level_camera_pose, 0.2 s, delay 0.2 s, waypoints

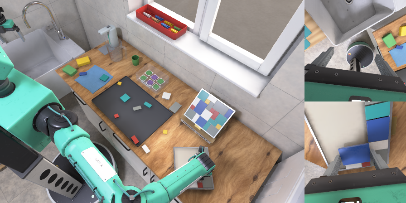R 214 1018 236, 0 100 0, 100 0 -1, 77. L -853 761 975, 0 100 0, 100 0 9, 110. Base. Camera 1065, 0 83 56, 100 0 0
R554755309500600500600500499077 L287690494500600500600500509110 B500500500

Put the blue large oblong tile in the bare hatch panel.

R553755309500600500600500499070 L287690494501600500600500508110
